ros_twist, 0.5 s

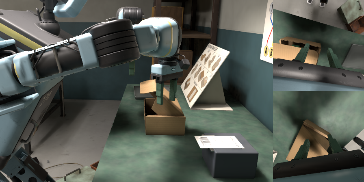R 531 -70 991, 0 0 -100, -72 -69 0, 55. L 411 114 1053, 0 0 -100, 2 100 0, 55. Base. Camera 422 -941 1253, 1 97 -26, 100 0 1

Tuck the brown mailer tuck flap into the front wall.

right_twist: {linear: {x: 0.000, y: 0.000, z: 0.000}, angular: {x: 0.00, y: 0.00, z: 0.00}}
right_gripper: {position: 0.055}
left_twist: {linear: {x: 0.021, y: -0.058, z: -0.006}, angular: {x: -0.15, y: -0.05, z: -0.01}}
left_gripper: {position: 0.016}
cmd_vel: {linear: {x: 0.000, y: 0.000}, angular: {z: 0.000}}
